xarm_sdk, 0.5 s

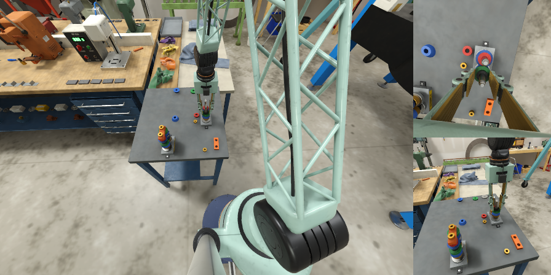R 652 180 130, 0 0 -100, 0 -100 0, 42. Camera 48 207 793, 51 -3 -86, -5 -100 0
arm.set_servo_cartesian([651.9, 179.8, 130.0, -180.0, 0.1, 0.1])
arm.set_gripper_position(201)

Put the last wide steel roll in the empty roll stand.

arm.set_servo_cartesian([651.8, 179.7, 142.8, -180.0, 0.0, 0.1])
arm.set_gripper_position(199)
